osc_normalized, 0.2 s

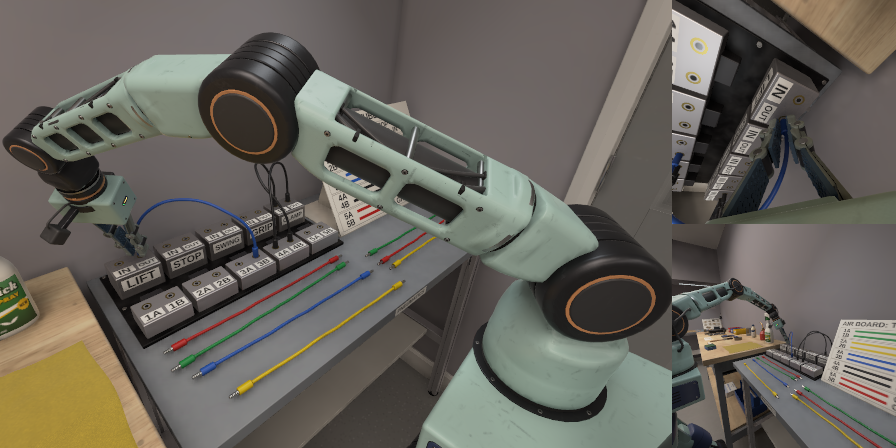R 711 187 92, 27 -32 -91, 77 63 1, 11. Base. Camera 42 395 518, 53 -67 -52, -77 -64 4

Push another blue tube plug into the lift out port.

[-0.002, -0.002, -0.039, 0.000, 0.000, 0.000, 1.00, 0.000, 0.000, 0.000]
